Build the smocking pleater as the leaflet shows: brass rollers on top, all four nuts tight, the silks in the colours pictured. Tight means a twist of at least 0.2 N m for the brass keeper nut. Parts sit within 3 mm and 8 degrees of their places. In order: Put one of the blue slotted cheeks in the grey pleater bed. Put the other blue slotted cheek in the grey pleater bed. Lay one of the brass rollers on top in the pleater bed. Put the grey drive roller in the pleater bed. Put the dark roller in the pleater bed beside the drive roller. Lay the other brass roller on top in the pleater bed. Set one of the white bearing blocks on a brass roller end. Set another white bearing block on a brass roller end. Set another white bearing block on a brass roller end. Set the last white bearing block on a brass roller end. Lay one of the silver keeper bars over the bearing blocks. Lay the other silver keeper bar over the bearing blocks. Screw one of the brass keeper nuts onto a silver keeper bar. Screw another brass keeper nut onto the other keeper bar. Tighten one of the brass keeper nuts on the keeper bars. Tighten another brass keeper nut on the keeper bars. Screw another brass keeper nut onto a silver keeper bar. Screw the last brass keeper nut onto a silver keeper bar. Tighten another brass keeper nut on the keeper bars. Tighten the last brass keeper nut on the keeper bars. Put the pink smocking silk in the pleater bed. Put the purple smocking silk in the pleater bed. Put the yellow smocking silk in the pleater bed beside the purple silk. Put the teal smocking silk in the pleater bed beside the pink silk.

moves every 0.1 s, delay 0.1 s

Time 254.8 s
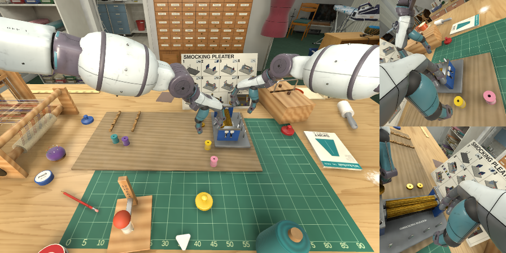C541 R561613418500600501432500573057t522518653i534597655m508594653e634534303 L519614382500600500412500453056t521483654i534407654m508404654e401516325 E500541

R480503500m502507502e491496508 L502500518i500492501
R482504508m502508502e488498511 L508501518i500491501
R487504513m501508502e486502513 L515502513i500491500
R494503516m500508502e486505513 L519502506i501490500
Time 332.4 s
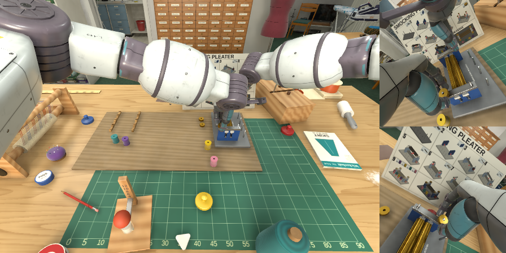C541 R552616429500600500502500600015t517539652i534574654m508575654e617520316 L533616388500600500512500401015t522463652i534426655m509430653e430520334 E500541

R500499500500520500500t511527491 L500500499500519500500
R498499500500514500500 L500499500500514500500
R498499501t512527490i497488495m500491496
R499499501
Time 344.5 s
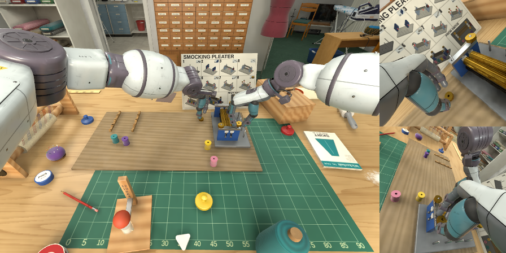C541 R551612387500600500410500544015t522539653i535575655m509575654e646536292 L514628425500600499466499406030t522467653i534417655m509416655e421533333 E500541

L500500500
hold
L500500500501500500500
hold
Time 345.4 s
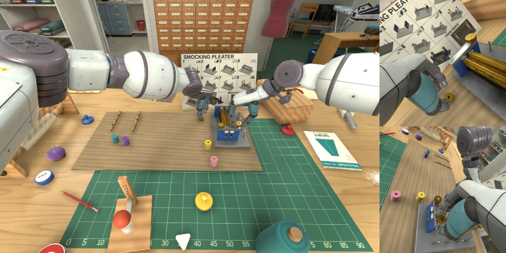C541 R551612387500600500410500544015t522539653i535575655m509575654e646536292 L515629426500600500466500406030t522467653i534417655m509416655e421534334 E500541

L500519500
L500515500
hold
hold
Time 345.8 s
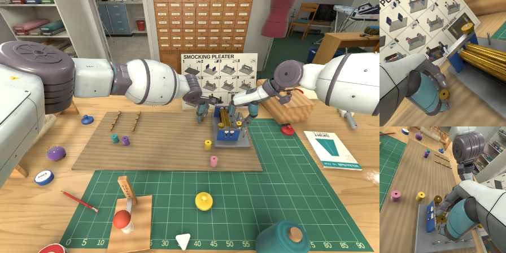C541 R551612387500600500410500544015t522539653i535575655m509575654e646536292 L515636426500600500466500406030t522467653i534417655m509416655e422539334 E500541

Lt500498500i500502500m500502500
Lt500494500i500505500m500505500
Lt500491500i500508500m500508500
Lt500494500i500505500
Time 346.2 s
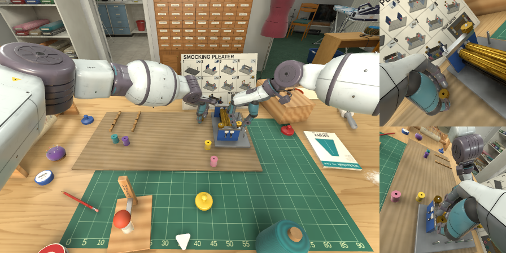C541 R551612387500600500410500544015t522539653i535575655m509575654e646536292 L515637426500600500466500406027t522466654i534419655m509418655e422539334 E500541

Lt500499500i500501500m500505500
Lt500496499i499503499m500501499
Lt501491497i499505498m500503498
Lt501487496i499507498m500504498
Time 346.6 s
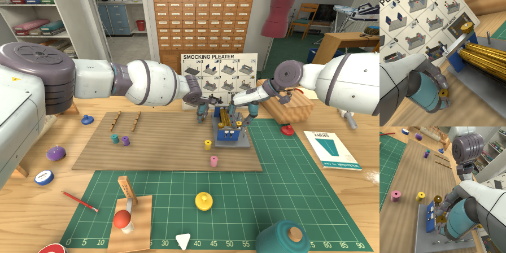C541 R551612387500600500410500544015t522539653i535575655m509575654e646536292 L515636426500600500466500406019t521463654i534422655m509424655e422539334 E500541

Lt501488497
hold
Rt503513497i497490497
hold
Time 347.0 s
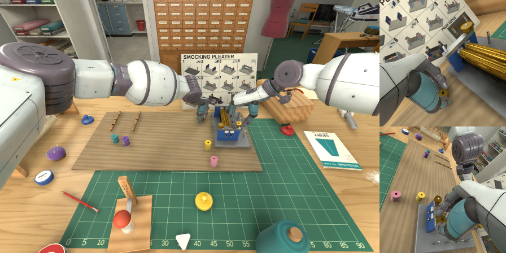C541 R551612387500600500410500544015t522539653i535575655m509575654e646536292 L515637426500600500466500406017t522461653i534422655m509424654e422539334 E500541

hold
L500491500e500492500
Rm500496499 L500480500e498485499
L500465500e495478498
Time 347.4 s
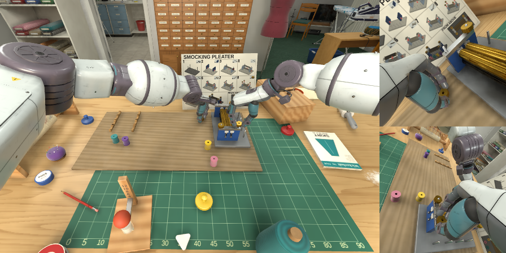C541 R551612387500600500410500544016t522539653i534575655m509575654e646536292 L515636426500600500466500406017t522461653i534422655m509424654e422538334 E500541

L500458500t501488497i499507498m500505498e494476497
L503454500i499508498e496475497
L507453501e501475498
L519458504499501500500m499505498e513481501
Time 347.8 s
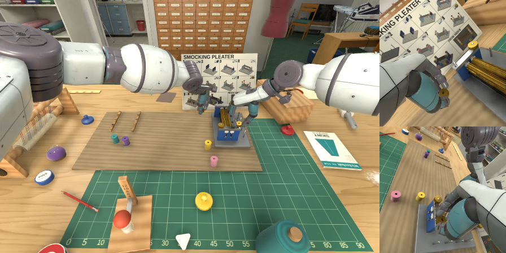C541 R551612387500600500410500544016t522539653i534575655m509575654e646536292 L515620426500600501466501406017t522461653i534422655m509424654e420529333 E500541

L531465507e525486503
L541475508500502500500t501487496
L541486507
L529500505t501487496m500505498
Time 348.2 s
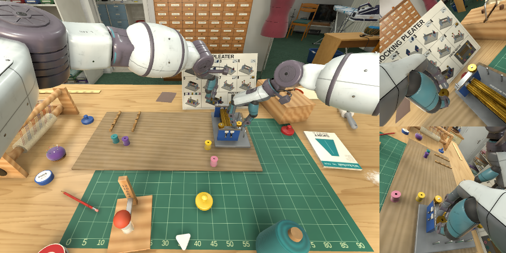C541 R551611387500600500410500544016t522539653i534575655m509575654e646536292 L526606428500600500464500407016t522460653i534423655m509424654e429523334 E500541

L515510503m500506498
L503511502500500500500i498508498
hold
hold
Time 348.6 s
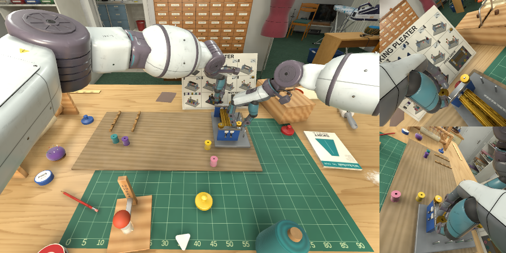C541 R551612387500600500410500544016t522539653i534575655m509575655e646536292 L534608430500600499464500407015t522460653i534423655m508424654e436526335 E500541

hold
Rt501513496
hold
hold
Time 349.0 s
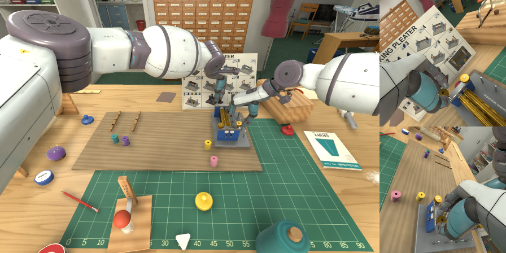C541 R551611387500600500410500544016t522539653i534575655m509575655e646536292 L534607430500600500463500407015t522460653i534423655m508424654e436526335 E500541

L500503499
L501507499
L501509499
L501508499t499487496e502501500
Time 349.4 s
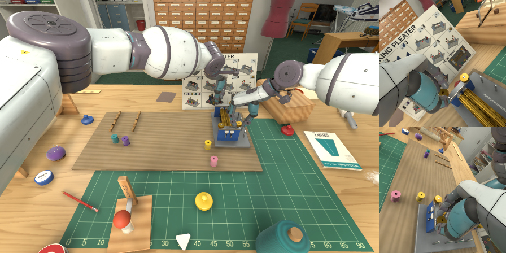C541 R551611387500600500410500544016t521539653i534575655m509575655e646536292 L534609430500600500464500407015t522460653i534423655m508424654e436527335 E500541

L500506500
L500505500
L500504500
hold
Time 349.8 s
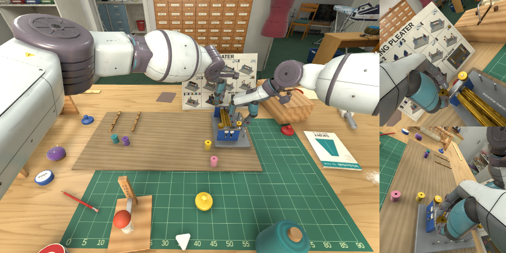C541 R551612387500600500410500544016t521539653i534575655m509575655e646536292 L534612430500600500463500407015t521460653i534423655m508424654e437528336 E500541

hold
hold
hold
R500502500 L500502501
R499504500500501500500 L500504502500501500500
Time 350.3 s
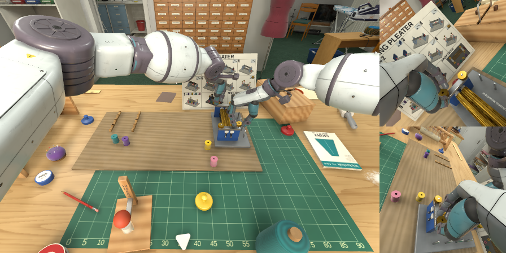C541 R551612387500600500410500544016t521539653i534575655m509575655e646536292 L534612430500600500463500407015t521460653i534423655m508424654e437528336 E500541

R499505500500504500500 L500505501500504500500
R499504501500508500500e500494500 L500503502501508501500
R500503500500515500500e502488497 L500502501501515501500
R500501500500521500500 L500502501500521500500
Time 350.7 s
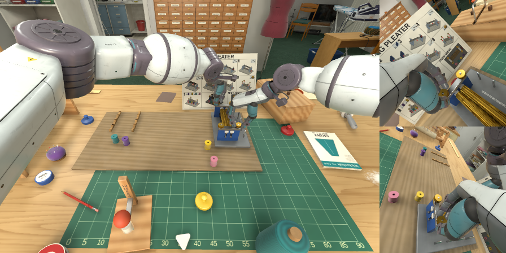C541 R551613387500600500414500551016t521538653i533574655m509575654e646536292 L534613430499600501456500410016t521461653i534425655m508426654e436530336 E500541

R500500500500525500500 L500502502499525500500
R500500501500526500500 L499503502499526500500
R500501500500526499500 L500503501500527500500e499526500
R500501500500526499500t503511498i499494498m500497499 L500502501500527499500t500489498i499504499m500502499
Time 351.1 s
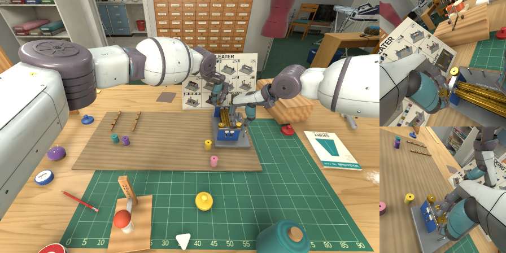C541 R551613387499600500436500577016t520538653i533574655m509575655e647530290 L534613430499600500429500430015t521461653i534425655m508426654e434537336 E500541

R500501500500526499500t501503499i500498499m500499499 L500502501499526499500t500496499i500502499m500501499
R500501500500525500500t500499500i500501500m500501500e497499504 L500503501499524500500t500501500i500499500m500499500
R501501499500516500500 L499502501500516500500
R501500498500507499500t500499500i499501500 L498501499500507500500m500499500
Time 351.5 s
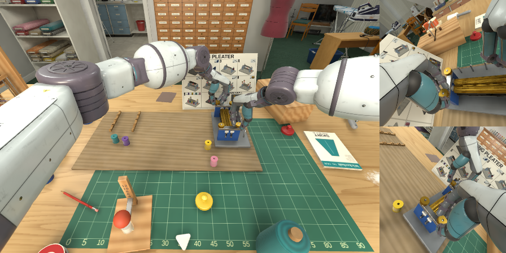C541 R551613387499600500466500594018t520537653i534575655m509577655e646528290 L534613430500600500409500458018t522463653i534424655m508425654e437547336 E500541

R502499496t500499500m500501500 L496499499t500501500i500499500m500499500
R502499495t500497500i499502500m500502500 L495499498t500503500i500498500m500497500
R503500494500500500500t501493500i500507499m500507499 L494499497t500506500i499493499m500492500e495496500
R504500493t501491500i499511498m500510498 L493499497t500509500i499490499m500488500
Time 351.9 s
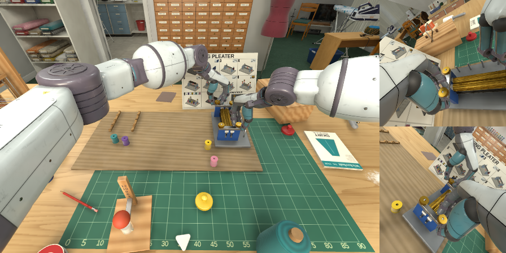C541 R552612385500600500468500595025t520535653i534580656m509581656e647528290 L533613429500600500408500460024t521465653i535419655m508421654e436548335 E500541

R503500492t501489500i499514498m500512498 L493499497t500510500i499487499m501485500
R504500493t501489500i499515498m500514498 L494501495t500511500i499486499m501486500
R509500497t500488501i499515499m500515499 L497501491t500511500i499485499m500490500
R515500501t500492500m500509500 L501500486t500507500i500495500m500496500
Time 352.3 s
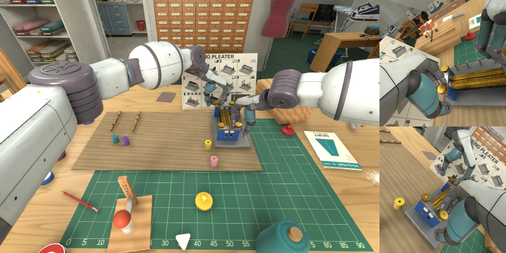C541 R553613383500600500468500595054t521523653i533598653m509597653e648529288 L531613428500600501408500460053t521477653i533403654m509404654e433547336 E500541

R517500500t500497500i501500501m500500501 L502500483i501501501
R517500498i501495502 L499499483
R514500493i501494501m500496501 L494500485
R511500489 L489500487i500501500m500504500e482495497
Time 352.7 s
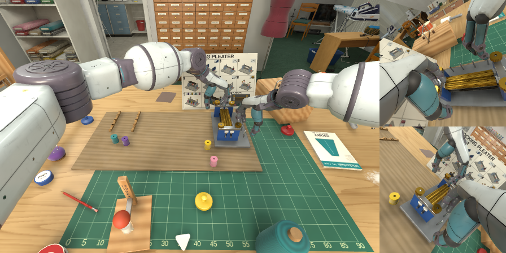C541 R560613382500600500468500595063t521517653i533601655m509600654e651529284 L531613421500600501408500460062t521482653i534401655m509398655e427546335 E500541

R505499485i500496500 L484499492m500505500e483495497
R501499483m500499500 L482498498e485497497
R494500483i501495500 L482499504m499507499e491501499
R489501486 L483500511m498506499e496502499
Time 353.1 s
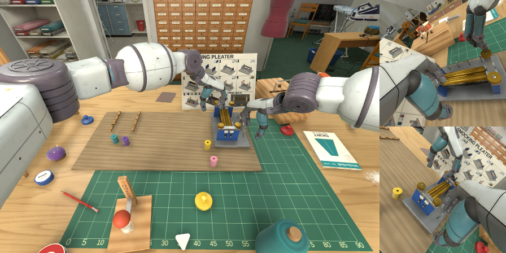C541 R562613377500600500469500595060t521518653i533597655m509599654e654530279 L526613419500600501408500461061t521482653i534401655m511400655e420545334 E500541

R484501491i501500500 L485501517m497505499
R483501494i500502500 L488502520
R483502496 L492504518m499498500
R484500496e493496510 L494501518m500495501
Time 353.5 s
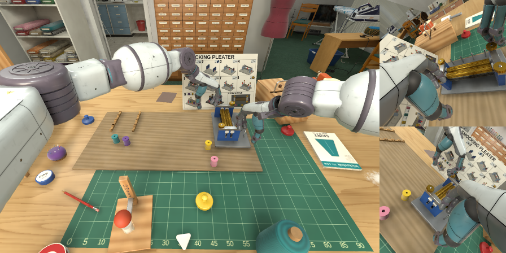C541 R557613373500600500469500595058t521518653i534597655m508596654e655530279 L521614424500600500408500461058t521482653i534401655m508407654e420546333 E500541

R482501497m501504501 L497499517m501496501
R481502501 L500500518
R483503508m501506502 L506502518i499495500
R488503514m501506502 L512502516i499494500
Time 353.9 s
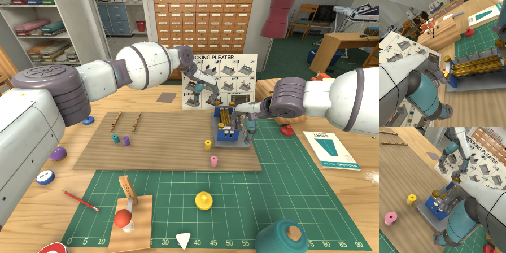C541 R550613373500600500469500595058t521518653i534598655m509595654e652530284 L519613431500600500408500461058t521482653i534405654m509402655e426549335 E500541

R494503517m501507502 L517501510500500501500i500495500
R501502517m500506501 L519500503
R507500516m499504500 L518499496
R511499513m499501500e500497500 L515499491e501495501
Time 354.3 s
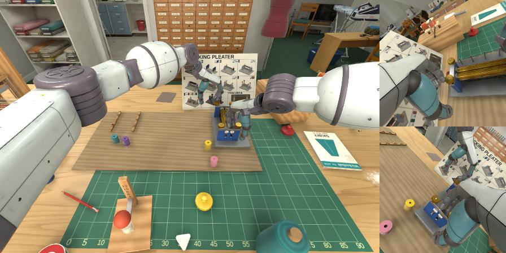C541 R547614378500600500468501595062t521518653i534598655m510602655e648530289 L525614434500600500408499460061t521482653i533400654m509402655e434549335 E500541

R513499509m499499499e503497496 L511499487i501501501e493494501
R515499507m499497499e505498493 L508500485i500502500e489495500
R517500505m500496499 L507500484e488496499
R517499505 L506500484
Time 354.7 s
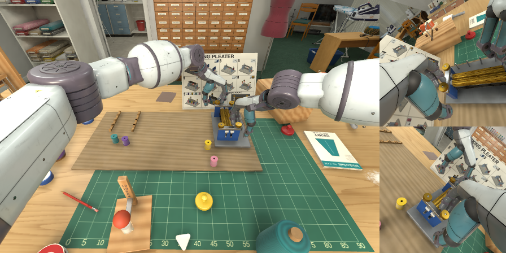C541 R553613382500600500468500595061t521518653i534598655m509601655e648528288 L530613428499600500408499460060t521482653i534401655m509402655e433547335 E500541

R517500503m500498500 L504500483i500501500
R517500499i499498500 L500500482
R515500492i499497500 L494500484m500502499
R511499487i499496500 L489499487
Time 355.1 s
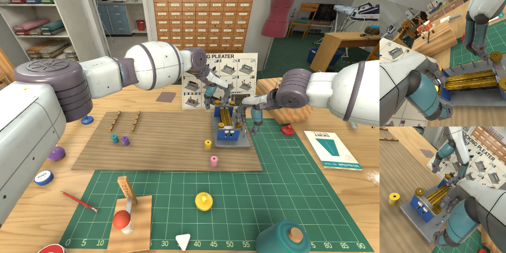C541 R559613382500600500468500595061t521518653i534600655m509598654e651529284 L531613421499600500408500460061t521482653i533402655m509399655e428545334 E500541

R505500485i500496500 L484499493m500504499
R500500484i500494500 L482500498
R493501484 L481500505m499505499e490499498
R489501486 L482500511m498505499e495499499
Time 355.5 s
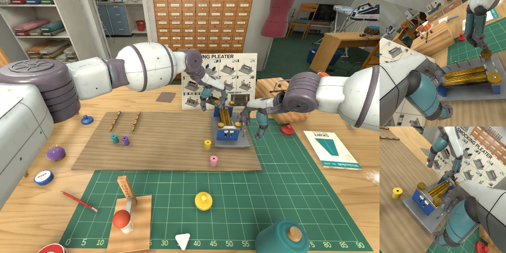C541 R562612377500600500469500595059t521518653i533596655m509598654e654530279 L526613418499600500408500461061t521482653i533402655m511400655e420545334 E500541

R485501490i501501500 L484500517m497505499e501501500
R483501494i501502500 L487502520e506504501
R483501496i500503500 L493503519m499498501e511504502
R484501496i500502500 L495501518e512503502
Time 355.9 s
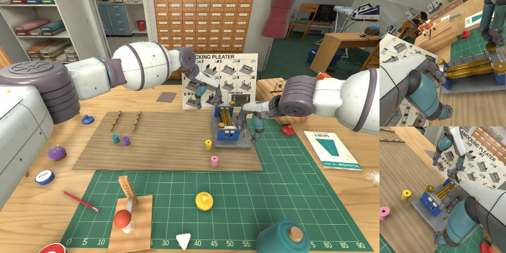C541 R557613373500600500468500595059t521518653i533596655m509598654e654530280 L521613423500600500408500461058t521482653i533402655m508406653e421546334 E500541

R482501496m501504501 L498500517m501497501e514503502
R481502501m502505501 L500501517i500495501
R484503508m502506501 L505503517i500494500m501498500
R488502514m501506501e489496515 L511503516i500493500m500499500
